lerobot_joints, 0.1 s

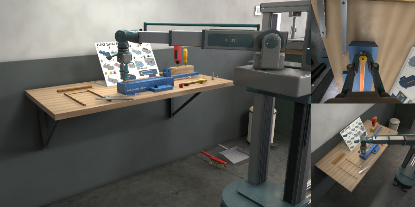R joints 52 92 149 149 0 -91 123, 515 -598 913, 0 0 -100, 8 -100 0, 22. Torso joints 630. Base. Camera 1324 870 1227, -55 -79 -27, -82 57 -1
{"j1.pos": 52.1, "j2.pos": 91.5, "j3.pos": 148.8, "j4.pos": 148.7, "j5.pos": 0.0, "j6.pos": -91.4, "j7.pos": 123.3, "grip.pos": 23, "t1.pos": 630.0, "forward.pos": 0.0, "left.pos": 0.0, "turn_left.pos": 0.0}

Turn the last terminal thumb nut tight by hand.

{"j1.pos": 52.1, "j2.pos": 91.5, "j3.pos": 148.9, "j4.pos": 148.8, "j5.pos": -0.1, "j6.pos": -91.4, "j7.pos": 160.2, "grip.pos": 11, "t1.pos": 630.0, "forward.pos": -0.1, "left.pos": 0.0, "turn_left.pos": 0.0}
